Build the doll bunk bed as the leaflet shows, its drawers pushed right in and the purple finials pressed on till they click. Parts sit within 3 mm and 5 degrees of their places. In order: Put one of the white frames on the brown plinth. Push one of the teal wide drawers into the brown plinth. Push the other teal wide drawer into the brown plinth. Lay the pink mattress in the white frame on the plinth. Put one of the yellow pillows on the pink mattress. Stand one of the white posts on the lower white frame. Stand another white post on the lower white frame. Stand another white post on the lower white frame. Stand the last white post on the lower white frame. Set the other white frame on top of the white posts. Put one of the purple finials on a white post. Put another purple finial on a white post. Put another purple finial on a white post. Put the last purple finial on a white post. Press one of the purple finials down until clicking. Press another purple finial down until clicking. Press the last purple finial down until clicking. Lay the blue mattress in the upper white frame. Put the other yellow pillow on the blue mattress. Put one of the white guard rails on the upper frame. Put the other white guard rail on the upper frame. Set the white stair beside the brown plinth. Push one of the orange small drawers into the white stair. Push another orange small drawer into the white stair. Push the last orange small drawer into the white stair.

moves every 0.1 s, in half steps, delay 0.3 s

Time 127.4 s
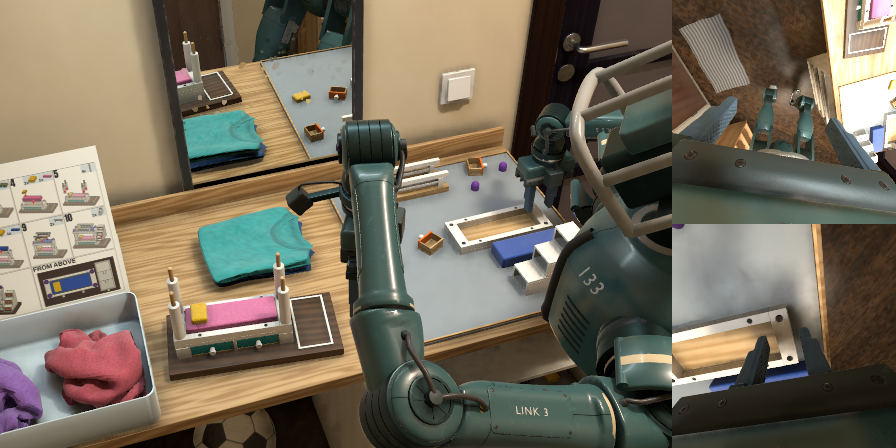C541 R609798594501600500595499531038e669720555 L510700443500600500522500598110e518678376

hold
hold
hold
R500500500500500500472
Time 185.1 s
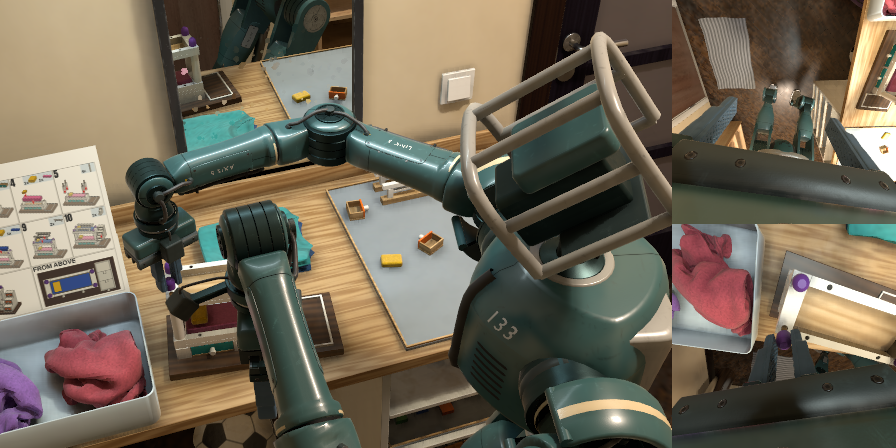C541 R429757500500600501576499565018e498701531 L479700406500600500496500600110e504677344

R499516503
R500512500
R500512500
R500510500
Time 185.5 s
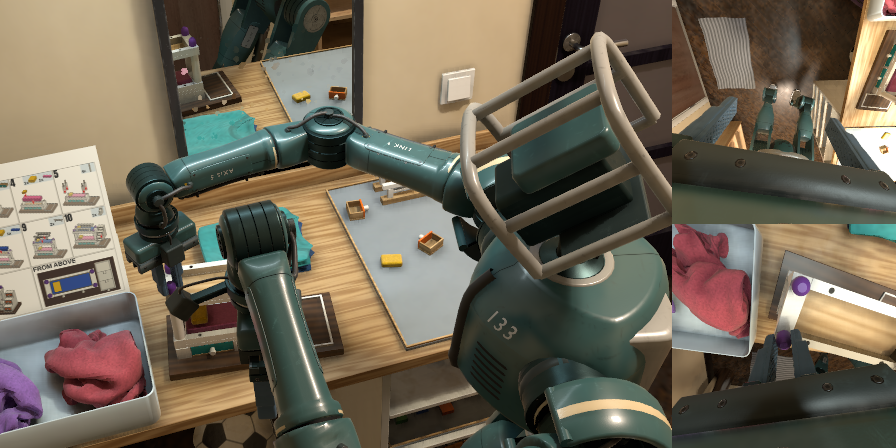C541 R429760501501600500576499565018e498702531 L479700406500600500495500600110e504677344

hold
hold
hold
R500500500500500500514
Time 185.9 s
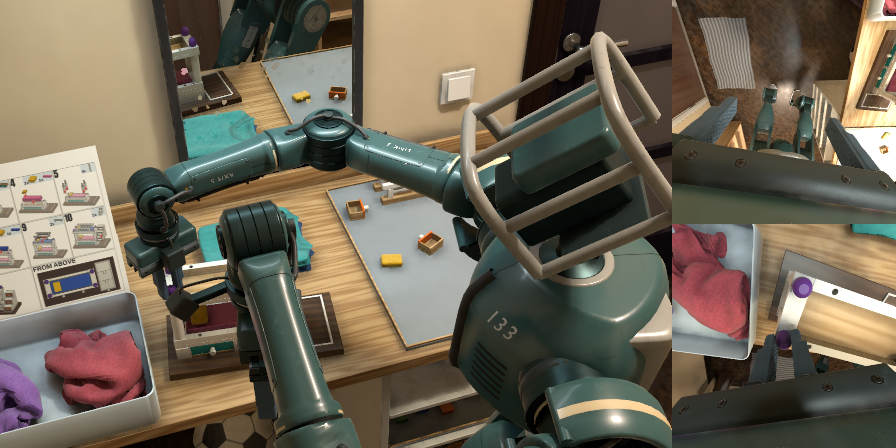C541 R429762501501600500576499565018e498703531 L479700406500600500495500600110e504677344

R500500500500500500509
hold
hold
hold
hold
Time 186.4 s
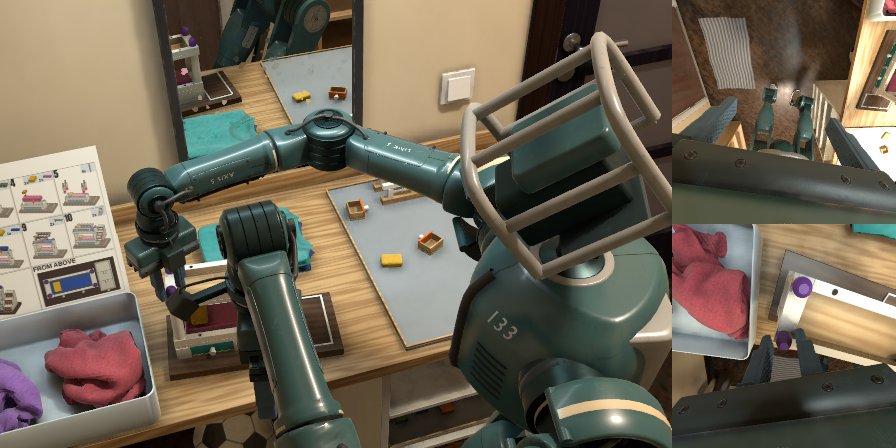C541 R429762501501600500576499565032e498703531 L479700406500600500495500600110e504677344

hold
hold
R500494500
R500482500
R500474500
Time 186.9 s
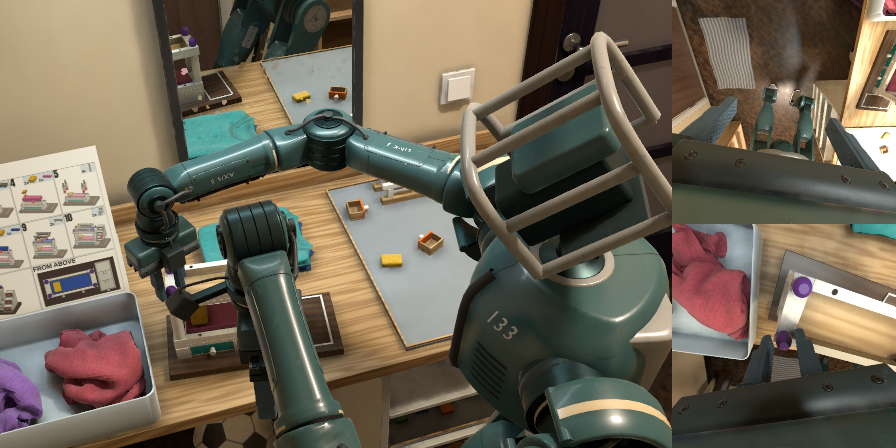C541 R429762501501600500576499565027e498703531 L479700406500600500495500600110e504677344

R500476500
R502482499
hold
hold
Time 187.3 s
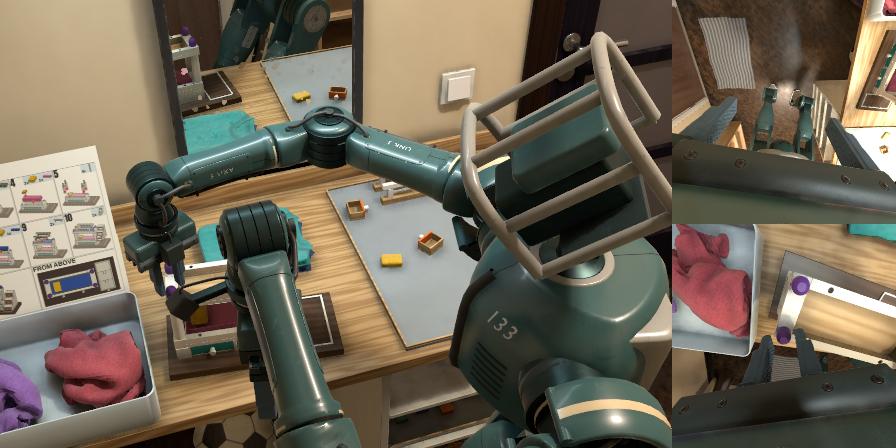C541 R429758501501600500576499565027e498701531 L479700406500600500496500600110e504677344

hold
R499500498500500500473
hold
R500500500
hold
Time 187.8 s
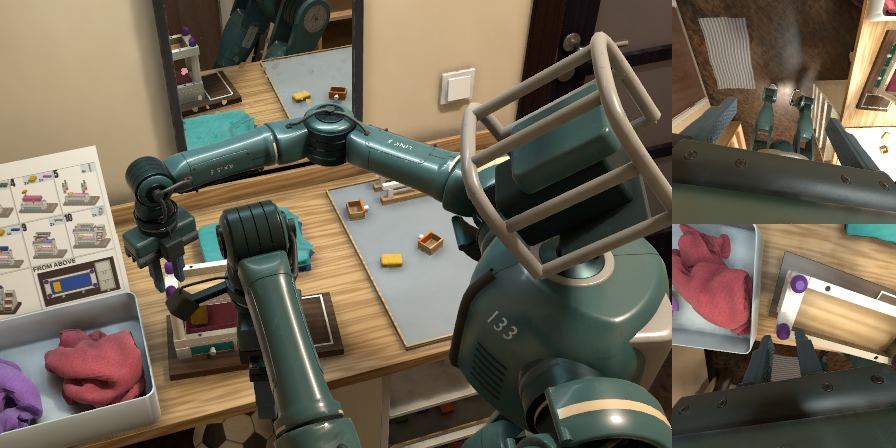C541 R429756501501600500576499565027e498701531 L479700406500600500496500600110e504677344

hold
hold
hold
hold
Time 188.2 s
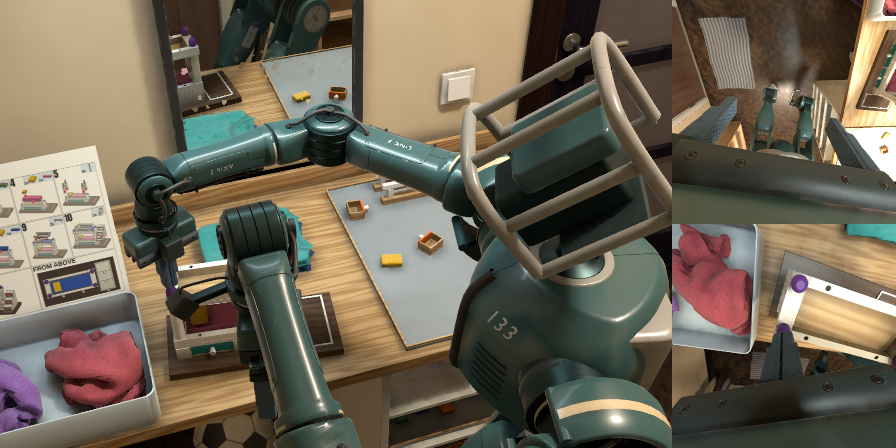C541 R429756501501600500576499565000e498701531 L479700406500600500496500600110e504677344

R500502500
R500508500
R498512501
R498514501
R500512500
R501514502
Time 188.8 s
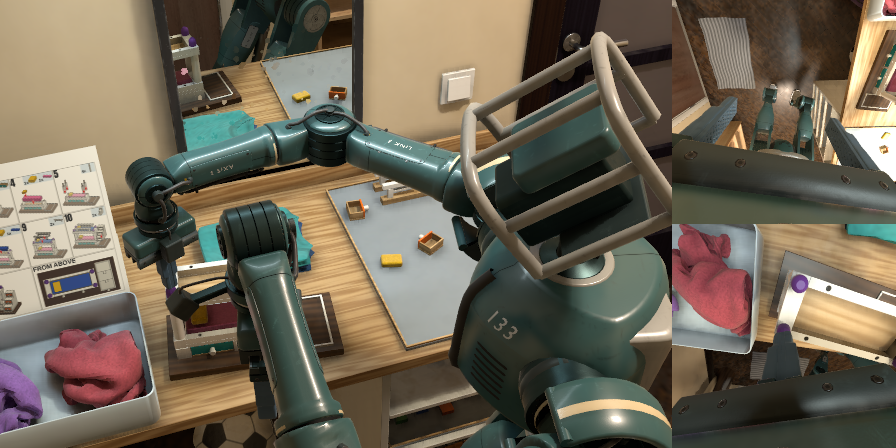C541 R429758501501600500576499565000e498701531 L479700406500600500495500600110e504677344

R501516502
hold
hold
R501498502
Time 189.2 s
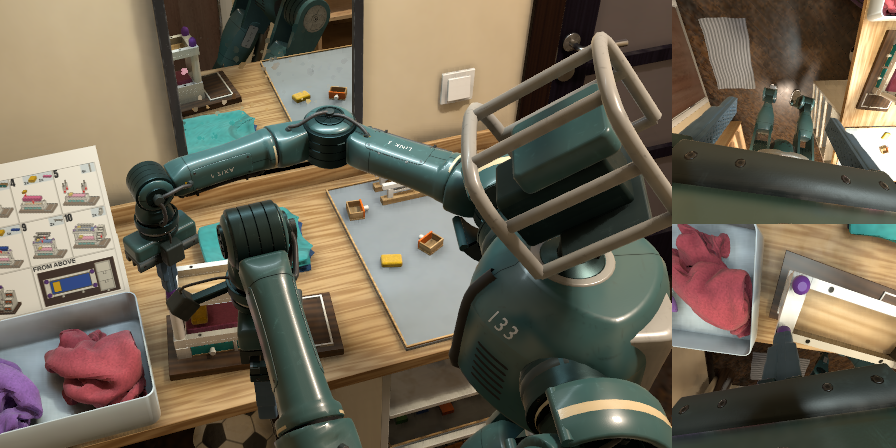C541 R429759501501600500576499565000e498702531 L479700406500600500496500600110e504677344

R500482504
R497476518
R494482538
R491494553
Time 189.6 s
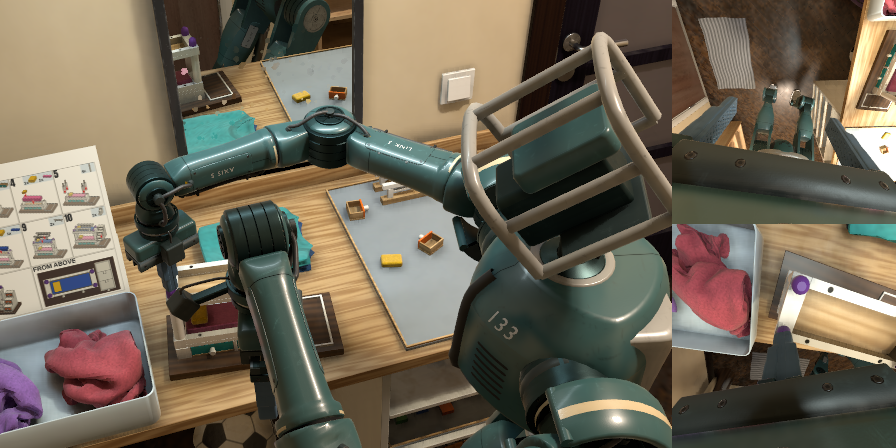C541 R429757501501600500576499565000e498701531 L479700406501600500495500600110e504678344

R489500562
R492502551
R495502535
R497510518
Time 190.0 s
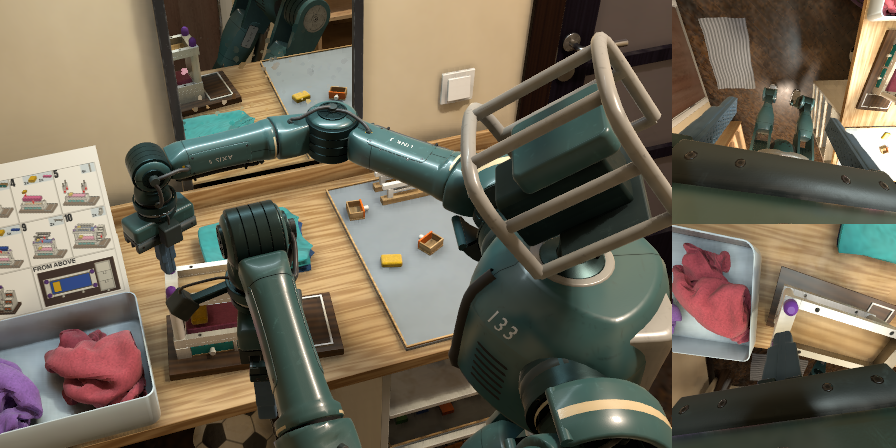C541 R427755511501600500576499565000e499701533 L479700406500600500496500600110e504677344

R499518505
R498518501
R500514500
R500512500
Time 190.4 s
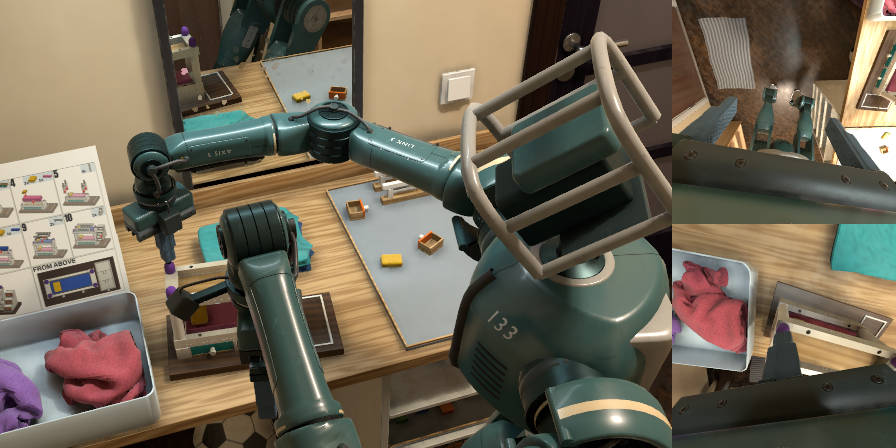C541 R426757516501600500576499565000e500702534 L479700406500600500496500600110e504677344

R500514500
R500514500
hold
hold
